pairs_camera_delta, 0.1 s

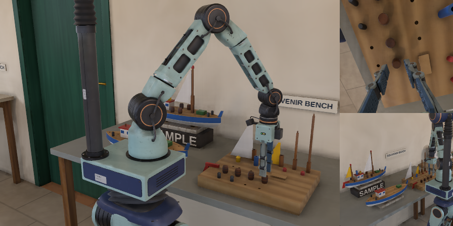R 361 210 1307, 1 97 26, 57 -22 79, 40. Base. Camera 609, -1 -96 -26

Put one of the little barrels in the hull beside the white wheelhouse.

position x=+0 y=+3 z=+2 rotation rx=+0.2 ry=-0.2 rz=-0.2 | base forward=+0 left=+0 turn_left=+0.0
